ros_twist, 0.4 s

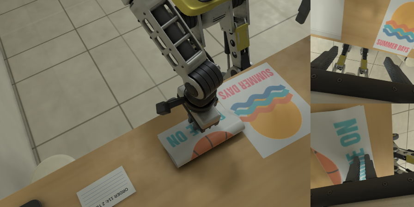R 431 -389 20, -9 0 -100, -100 1 9, 13. L 404 -19 194, 0 0 -100, 0 -100 0, 110. Camera 699 -590 654, -50 19 -84, 48 87 -9

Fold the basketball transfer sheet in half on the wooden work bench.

right_twist: {linear: {x: -0.009, y: 0.000, z: -0.027}, angular: {x: 0.00, y: -0.29, z: 0.00}}
right_gripper: {position: 0.022}
left_twist: {linear: {x: 0.000, y: 0.000, z: 0.000}, angular: {x: 0.00, y: 0.00, z: 0.00}}
left_gripper: {position: 0.110}
